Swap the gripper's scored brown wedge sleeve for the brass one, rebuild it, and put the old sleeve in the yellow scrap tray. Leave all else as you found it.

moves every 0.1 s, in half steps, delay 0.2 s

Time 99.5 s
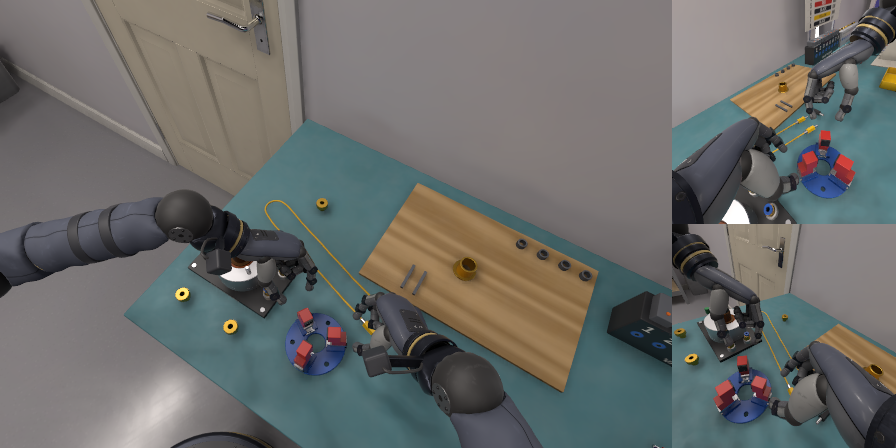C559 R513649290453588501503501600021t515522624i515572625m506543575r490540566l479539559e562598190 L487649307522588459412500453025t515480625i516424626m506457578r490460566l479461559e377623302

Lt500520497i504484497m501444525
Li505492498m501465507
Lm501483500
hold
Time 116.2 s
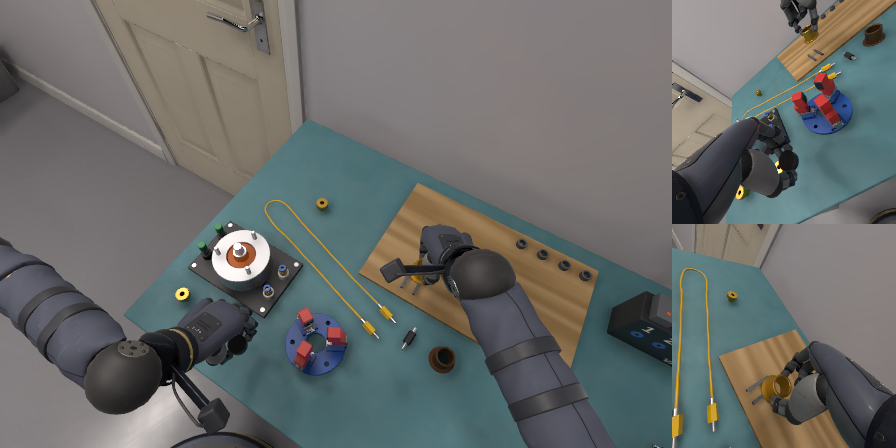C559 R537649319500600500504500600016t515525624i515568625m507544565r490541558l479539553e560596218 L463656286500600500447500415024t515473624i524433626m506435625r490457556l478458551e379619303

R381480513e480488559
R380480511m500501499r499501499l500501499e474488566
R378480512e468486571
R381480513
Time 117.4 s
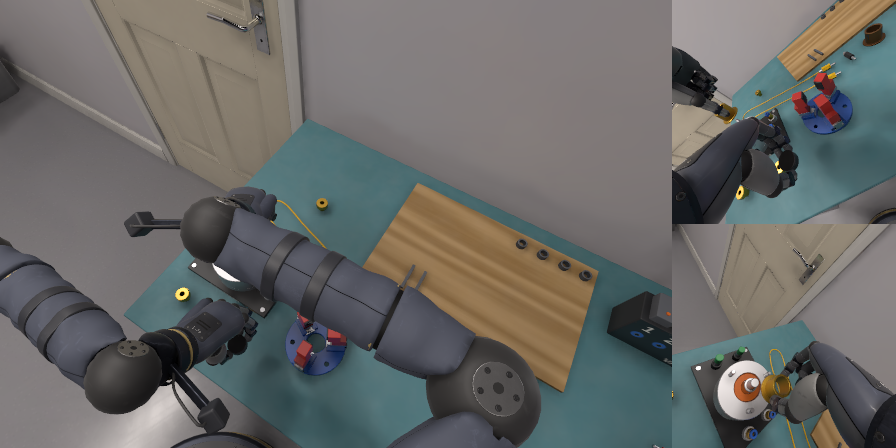C559 R462638328500600500503500600016t515525624i515568625m507545563r490543555l478542551e532588263 L463656286500600500447500415024t515473624i524433626m506435625r490457556l478458551e379619303

hold
hold
hold
Lt503487497
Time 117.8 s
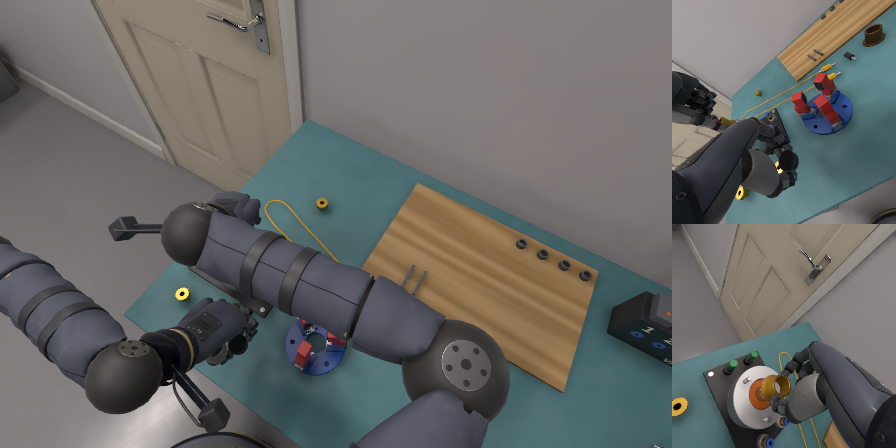C559 R459642328500600500503500600016t515525624i515568625m507545563r490543555l478542551e530590264 L463656286500600500447500415024t515473624i524433626m506435625r490457556l478458551e379619304

R500502500
R502506499
R501510497
R499512498
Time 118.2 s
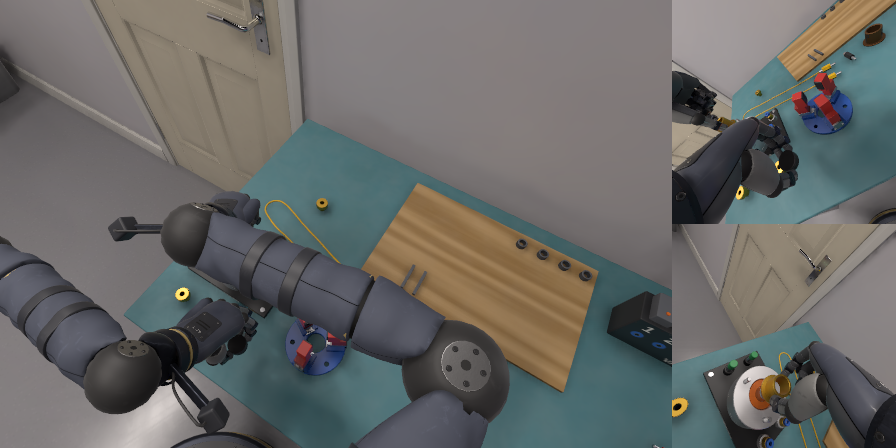C559 R459643328500600500503500600016t515525624i515568625m507545563r490543555l478542551e530590264 L463656286500600500447500415024t516473624i524433626m506435625r490457556l478458551e379619304

R499512498
R500510500
R500510500
R500510500
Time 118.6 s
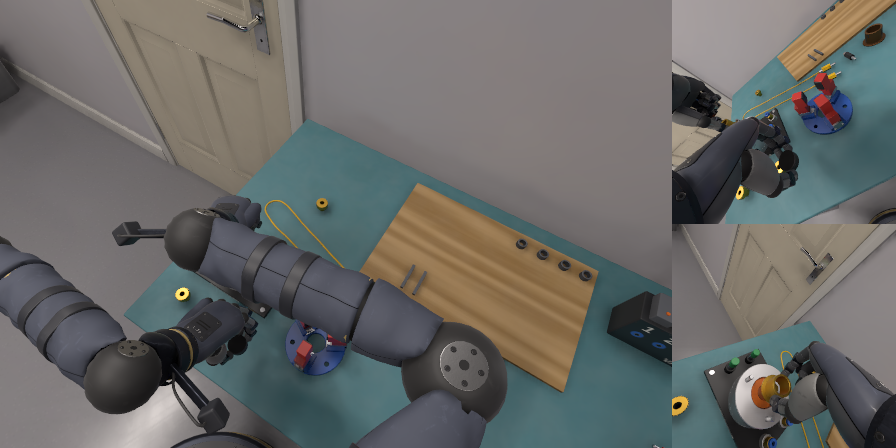C559 R459645328500600500503500600016t515525624i515568625m507545563r490543555l478542551e530592264 L463656286500600500447500415024t516473624i524433626m506435625r490457556l478458551e379619304

R500510500
R500510500
R499510498
R499510498
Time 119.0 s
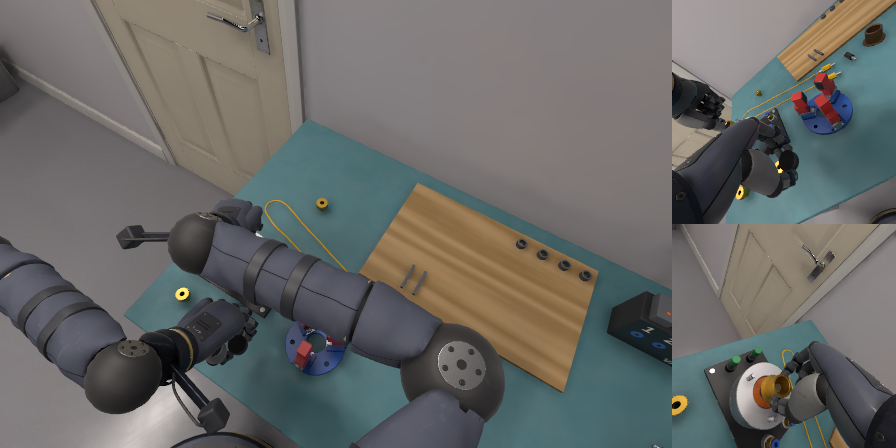C559 R459648328500600500503500600016t515525624i515568625m507545563r490543555l478542551e530593264 L463656286500600500447500415024t516473624i524433626m506435625r490457556l478458551e379619304

R500510500
R500510500
R500510500
R499510498
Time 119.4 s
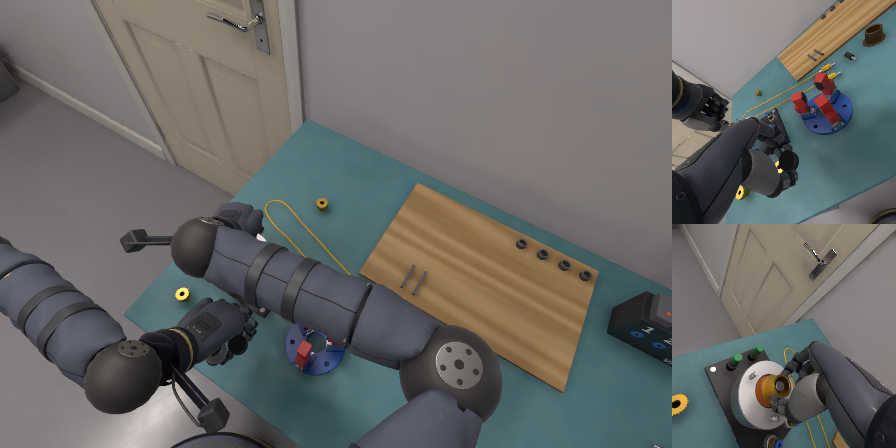C559 R459650328500600500503500600016t515525624i515568625m507545563r490543555l478542551e530595264 L463656286500600500447500415024t516473624i524433626m506435625r490457556l478458551e379619304

R500512500
R500512500
R500508500
hold
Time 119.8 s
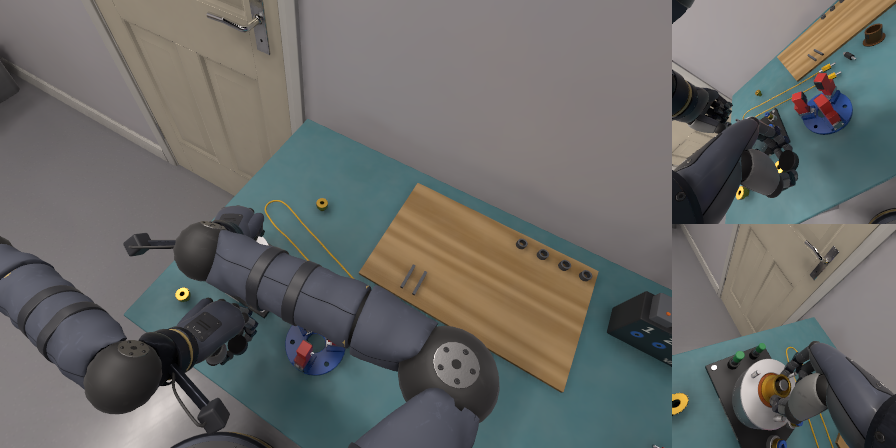C559 R459653328500600500503500600016t515525624i515568625m507545563r490543555l478542551e530596264 L463656286500600500447500415024t516473624i524433626m506435625r490457556l478458551e379619304

hold
hold
Rt500509498i501491498
Rt499500500i500499500 Lt501487497i497511497m500502499
Rt500498500i500501500
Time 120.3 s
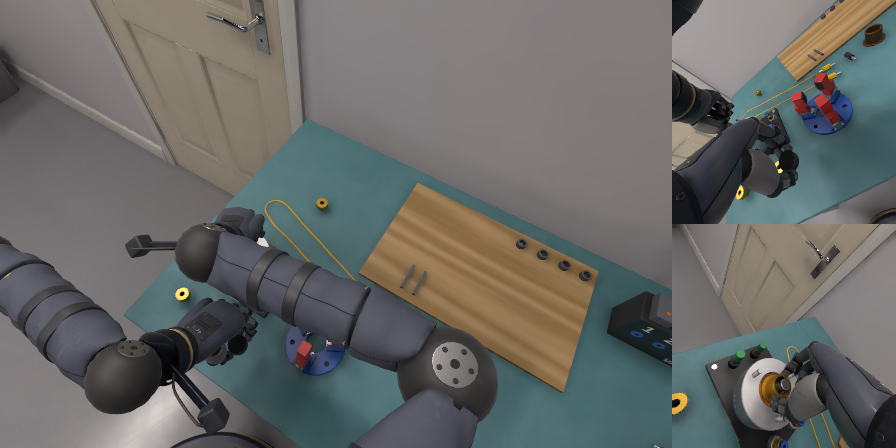C559 R459653328500600500503500600016t515525624i515568625m507545563r490543555l478542551e530597264 L463656286500600500447500415024t516473624i524433626m506435625r490457556l478458551e379619304

Rt500498500i500503500
R500496500t500497500i500503500
R500492500t500495500i500505500m500499503r500499502l500499501
R499480498m500499506r500496504l501498505
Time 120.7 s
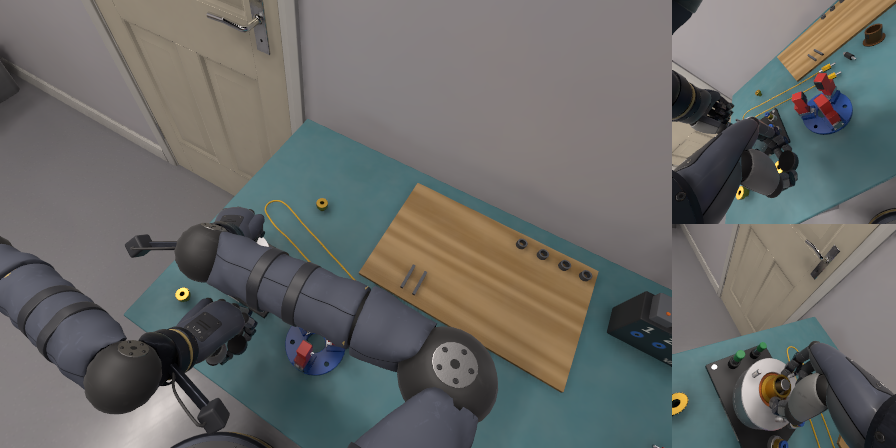C559 R459653328500600500503500600021t515522624i515572625m507545563r490543555l478542551e530596264 L463656286500600500447500415024t515473624i523433626m506435625r490457556l478458551e379619304

R503466497m500500506r500499505l500499503
R519450488500500504500m499500506r500499503l501499505
R541442473500500511500m499500505r500501504l501499504
R572462451499500518500i500501500m500500504r500500504e580492424
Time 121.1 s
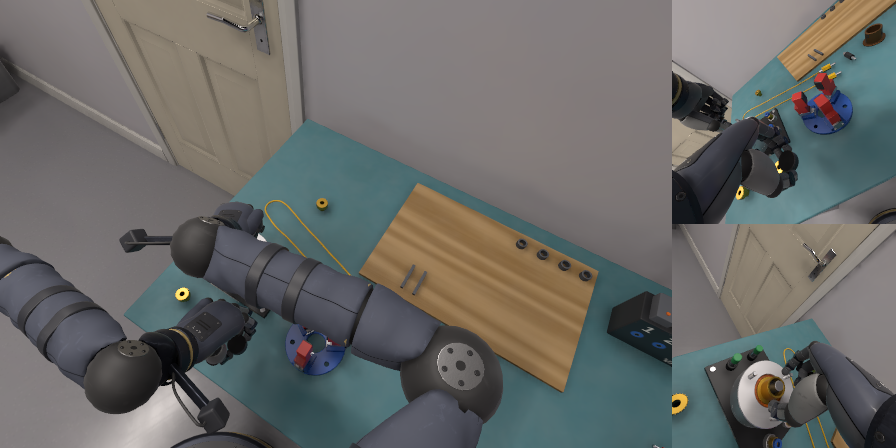C559 R461646327499600500503500600027t515518624i515575625m507544570r490541560l478540555e532593263 L463656286500600500447500415024t515473624i523433626m506435625r490457556l478458551e379619304

R596490436500500524500m500500502l500500502e600510389 L501498502
R608506429501500528500m500500501r500500502e599522363 L498488525501510502500
R608508427499500529500m500500501l500500501e587520350 L495476554500520500500
R605506430499500527500r500499501e566512347 L489462585500530500500t501485496m500503499
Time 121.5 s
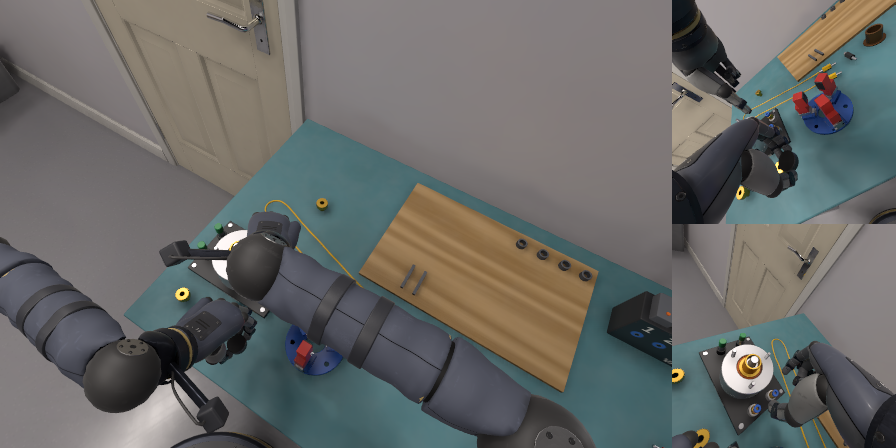C559 R479642314483598501503499600027t515518624i515576625m506544573r490541564l478539559e551595240 L463655288500600500445500417024t515473624i523433626m506435625r490457556l478458551e377617304

R603506431499500527500r500499501 L485454605500538500500t501484496i499512497
R603506431500500526500 L485448616500540500500t501482495i499513496m500504498
R600506434500500524500 L488450617499540498500t502481494i499514496m500506498
R582506447500500520500 L490468607499538498500
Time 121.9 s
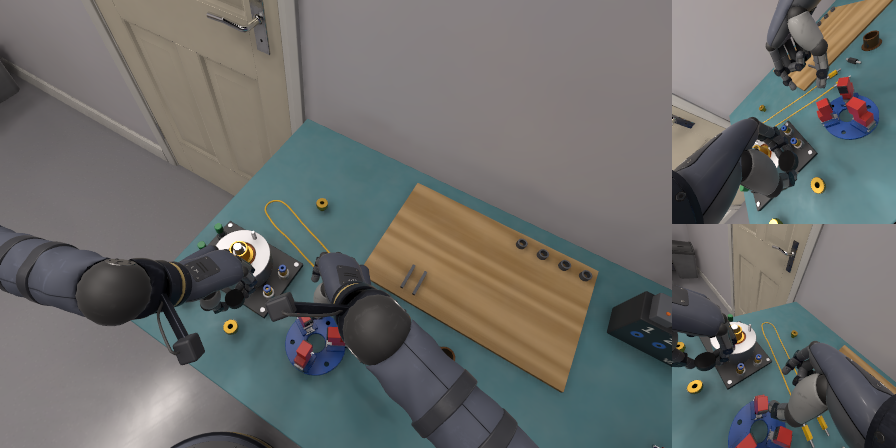C559 R501643299463593501503500600027t515518624i515576625m506544574r490540566l478539559e562597206 L461646309499600500425499434023t514473624i524434626m506435625r490457556l478458551e364610306

R558504464500500515500 L489492590502532499500
R529502481 L491518554502520499500
L495536519
L499528503
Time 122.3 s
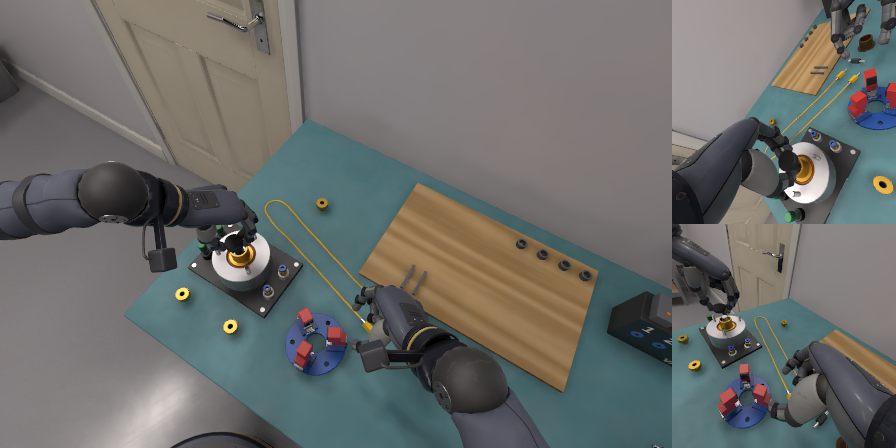C559 R513643290453588502504500600027t515518624i515576625m506544574r490540566l478539559e562597189 L459643328500600500412500452023t514472624i525434626m506435625r490457556l478458551e359608306

L499510498t504487497i497511497m500503499
hold
hold
L500506500
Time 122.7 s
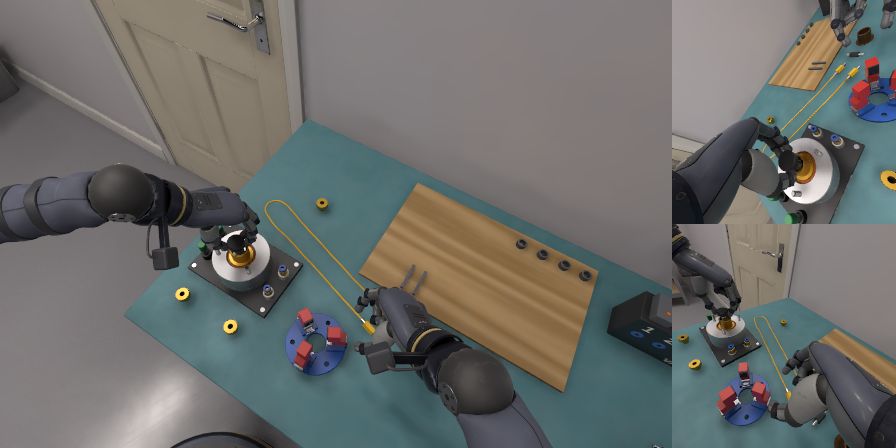C559 R513643290453588502503500600027t515518624i515576625m506544574r490540566l478539559e562597189 L459646328500600500412500453024t515473624i523433626m506435625r490457556l478458551e359610305

L499510503
L499510503
L500510500
L499510498
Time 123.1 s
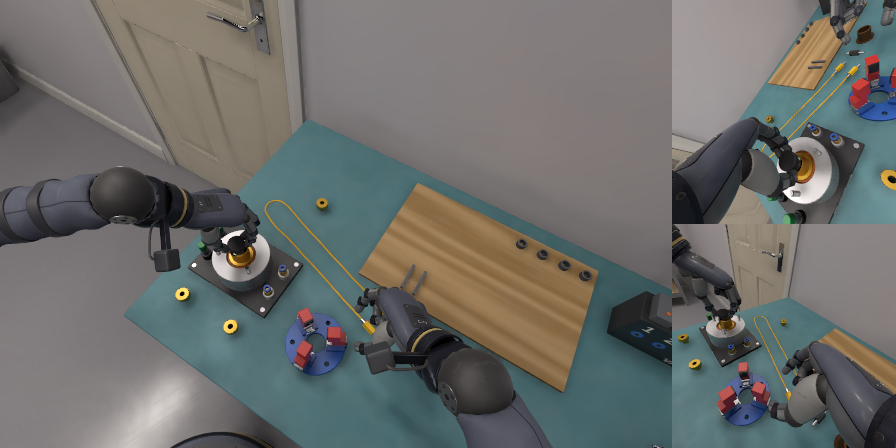C559 R513643290453588502503500600027t515518624i515576625m506544574r490540566l478539559e562597189 L459648329500600500412500453024t515473624i523433626m506435625r490457556l478458551e359611305

L500510500
L500506500t501487496m500502499
Lt501484495i499512496m500502499
Lt501482495i499513496m500503499
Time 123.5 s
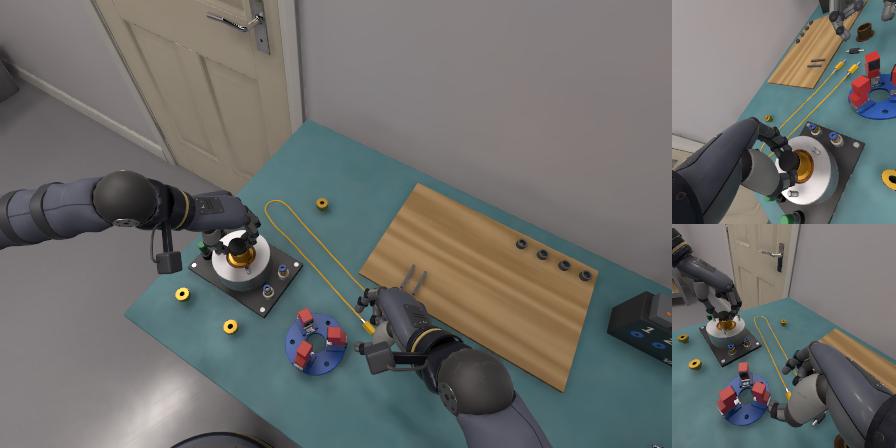C559 R513643290453588502503500600027t515518624i515576625m506544574r490540566l478539559e562597189 L459649329500600501412500453024t516473624i523433626m506436624r490457556l478458551e359612305

Lt502480494i499514496m500504499
Lt503477493i498515495m500506499
L500508500t504469488i497519493m500510497
L500514500t505468488i497520493
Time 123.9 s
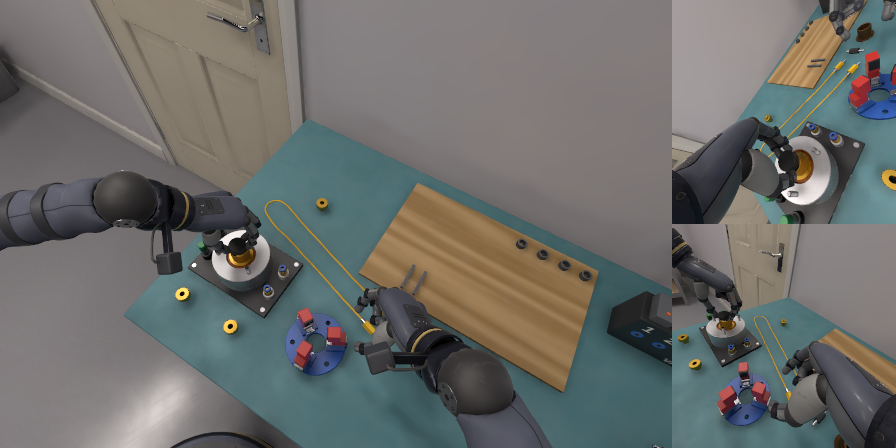C559 R513643290453588502503500600027t515518624i515576625m506544574r490540566l478539559e562597189 L459650329500600501412500453023t514472624i524434625m506435624r490457556l478458551e359612305

L497518499t505467487i497521493m500511497
L497522499
L497528499
L497532499
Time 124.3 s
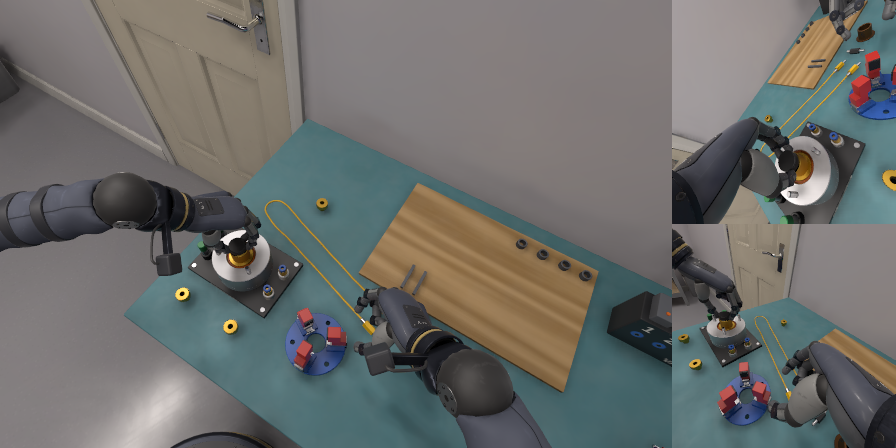C559 R513643290453588502503500600027t515518624i515576625m506544574r490540566l478539559e562597189 L459650329501600501412502453022t513472624i525435625m507437623r490457556l478458551e359613305

L497536499i496517494m499512495e499508498
L497540499e499508498
L497544499
L497546499
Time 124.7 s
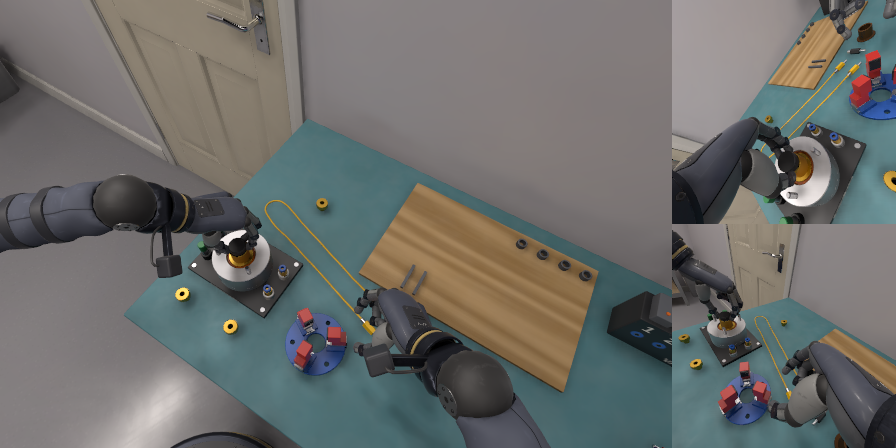C559 R513643290454589502503500600027t515518624i515576625m506544574r490540566l478539559e562597189 L459650329502600502412503453021t512473624i524436625m506438621r490457556l478458551e358612305

L502504505500500500500
hold
L502506505
hold
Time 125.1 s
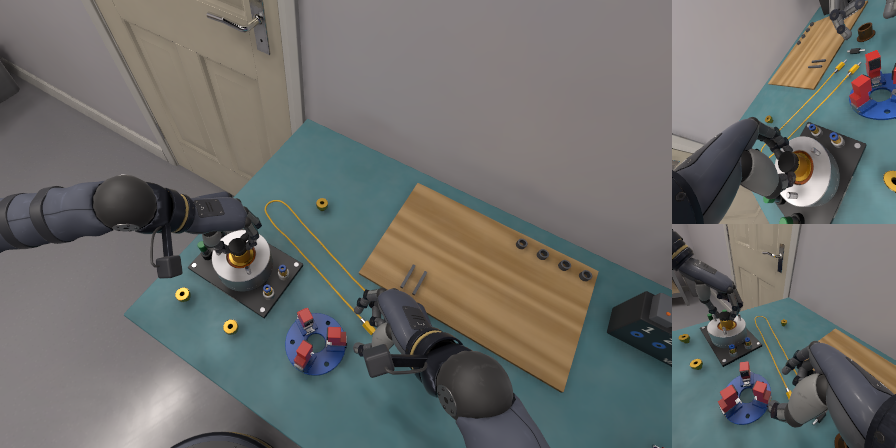C559 R513644290453588502503500600027t515518624i515576625m506544574r490540566l478539559e562597189 L460650329502600502412503453021t512474624i524437625m506439622r490457556l478458551e358613305

Lt506465486m499510497
hold
hold
L502500504
L502494504
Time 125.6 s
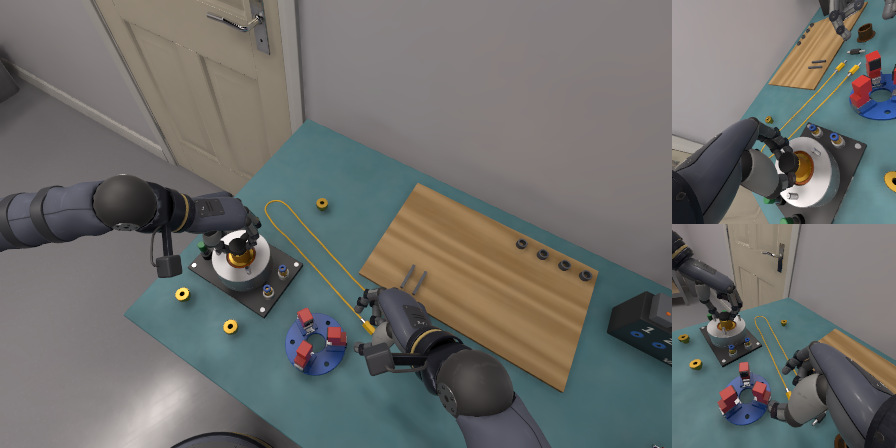C559 R513643290453589502503500600027t515518624i515576625m506544574r490540566l478539559e562597189 L460650329502600502412503453021t512474624i524437625m506439623r490457556l478458551e358613305

L502492504
Lm500511495
hold
hold
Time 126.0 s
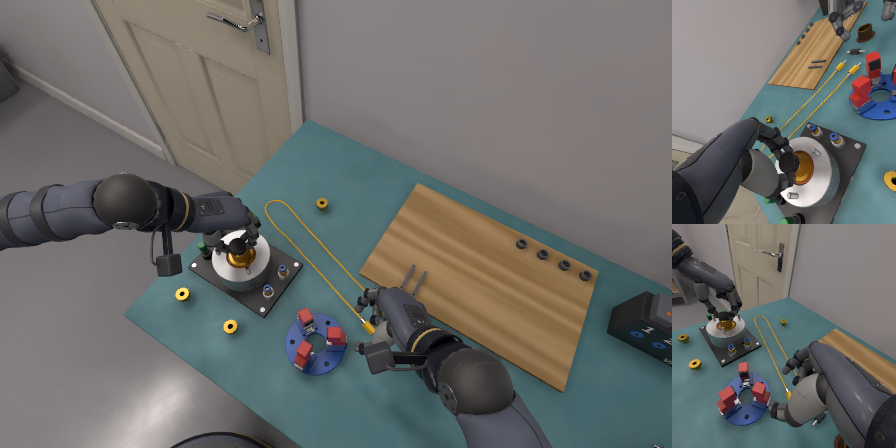C559 R513643290453588502503500600027t515518624i515576625m506544574r490540566l478539559e562597189 L460650329501600502412502453021t512474624i524436625m506438623r490457556l478458551e358612305

L500500500500500500500
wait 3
L501496502t504475492i498511496m500509496
L502494504t501493498i499503499m500503499
L502492504t500501500i500499500m500499500
Lt500502500i500498500m500498500
Lt500502500i500497500m500497500
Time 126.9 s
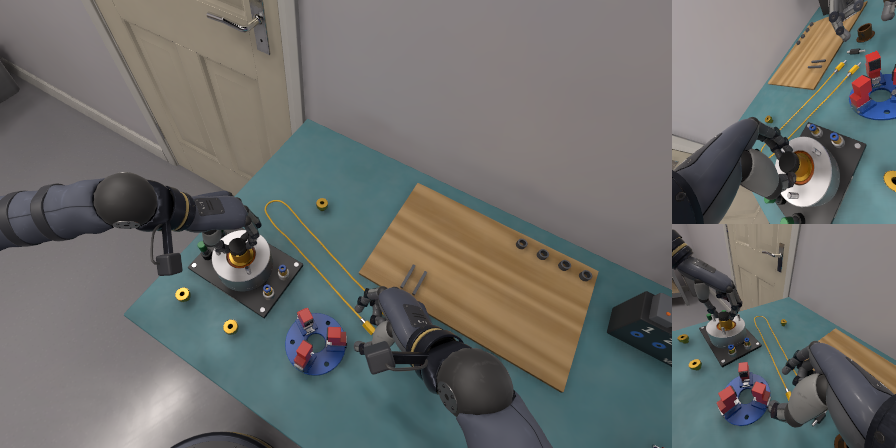C559 R513643290453588502503500600027t515518624i515576625m506544574r490540566l478539559e562597189 L460650329501600502412502453025t512476624i524435625m506437623r490457556l478458551e359612305

Lt500503499i500495500m500495500
Lt501509499i500489500m500488501r500500503l500501501
L500496500t502507500r500502506l501502505
L500482500t502504500m500493501r500503507l500501504
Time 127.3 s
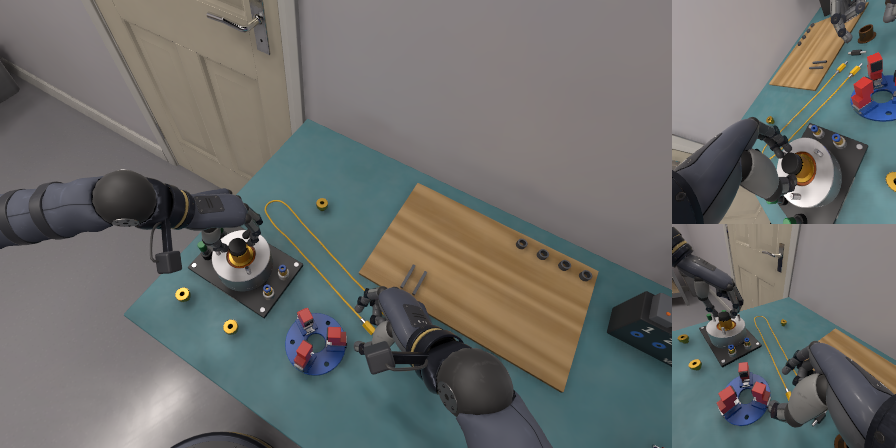C559 R513643290453588502503500600027t515518624i515576625m506544574r490540566l478539559e562597189 L460649329502600502412502453036t512481624i524428625m506431624r490457557l478459551e359612305

L500468500t502500501m500497501r500501504l501502504
L499458498r500500502l501502503
L499456498r500500502l501501503
L500470500t500499500
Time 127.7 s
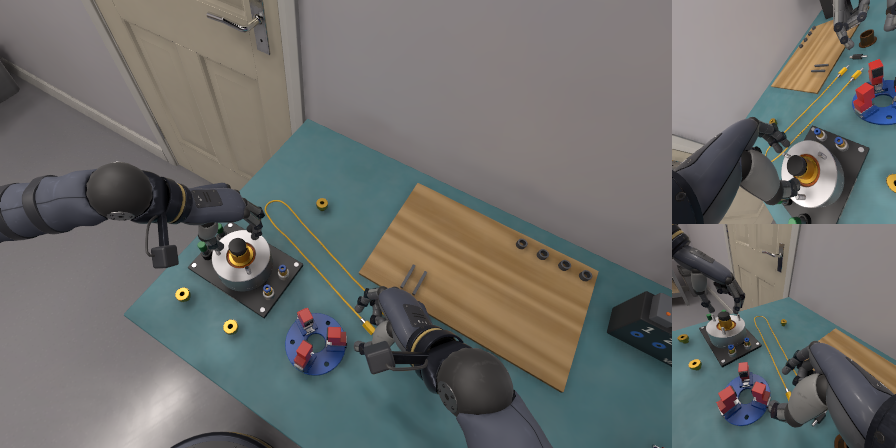C559 R513643290453588502503500600027t515518624i515576625m506544574r490540566l478539559e562597189 L460643329502600502412502453046t515484625i524423625m506423625r490459563l479461557e359609305

Lr500500502
Lr500501501l500499501
hold
hold
Lt500503500i499496501m499504498
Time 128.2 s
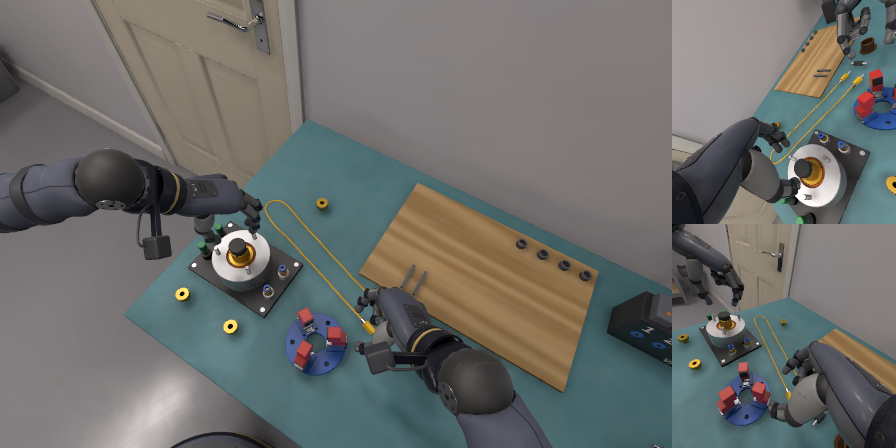C559 R513643290453588502503500600027t515518624i515576625m506544574r490540566l478539559e562597189 L460639329501600502412502453046t515484625i524423625m506423625r490460566l479461559e359607306

Lt500512501i497486502m499520488
Lt500521500i494478500m499528472
Lt500523498i494479497m500526459
Lt500517497i494487496m501512465
Li497494498m501504484
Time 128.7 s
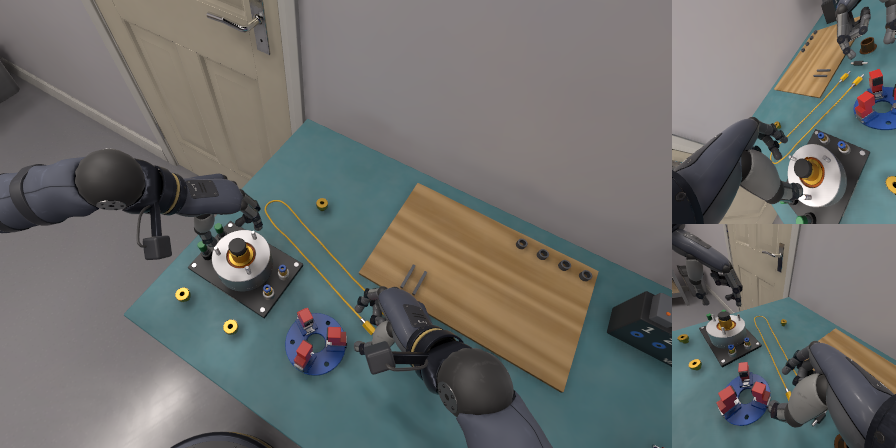C559 R513643290453588502503500600027t515518624i515576625m506544574r490540566l478539559e562597189 L460639329501600502412502453059t515500625i519403627m505449603r490460566l479461559e359607306

Lm500501494
Lm500500497
hold
R500504500t500504500i500496500 L503500497499500498500t500490502i499504502
